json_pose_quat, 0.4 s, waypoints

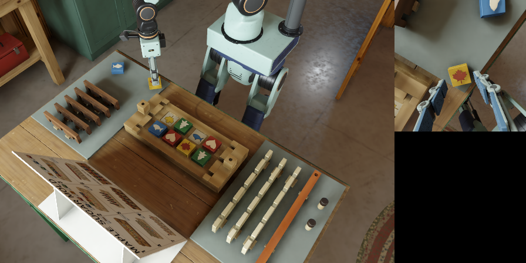R 311 -183 68, 0 1 -100, -67 -74 0, 60. Base. Camera 935 483 999, -46 -34 -82, -61 79 1
{"arm": {"position": [0.311, -0.183, 0.068], "rotation": [0.003, -0.934, 0.357, 0.001], "gripper": 0.060}, "base": [0.000, 0.000, 0.000]}

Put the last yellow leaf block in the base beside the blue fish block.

{"arm": {"position": [0.311, -0.183, 0.042]}}
